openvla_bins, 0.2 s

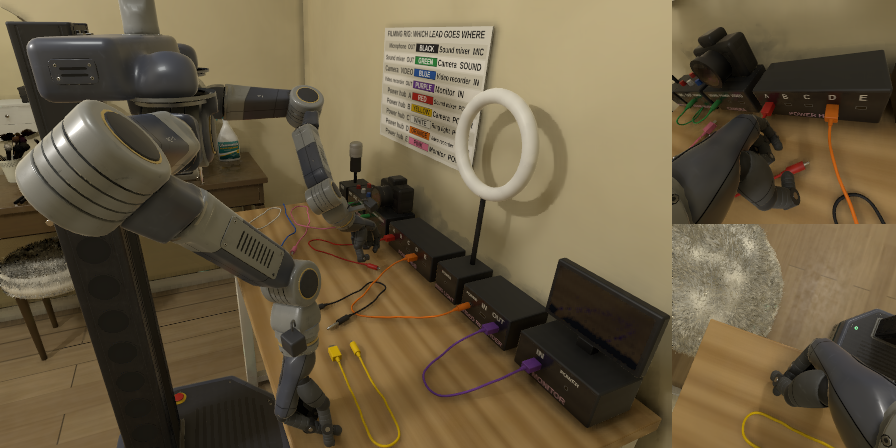R -5 311 613, 68 71 16, -73 69 4, 0, tips 30 55 118, 19 39 120, 6 45 63, -10 43 56, -22 42 51. L 93 88 1076, 25 93 27, -51 36 -78, 19, tips 17 -23 106, 17 -70 108, 7 -44 74, -10 -40 66, -21 -39 59. Base. Camera 567, 0 -91 -43

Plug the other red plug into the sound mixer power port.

128 128 128 128 128 128 0 128 128 128 128 128 128 128 128 128 128 128 128 128 128 128 128 132 127 128 134 131 46 128 130 128 128 130 129 128 128 128 128 128 128 128 128 128 128 128 128
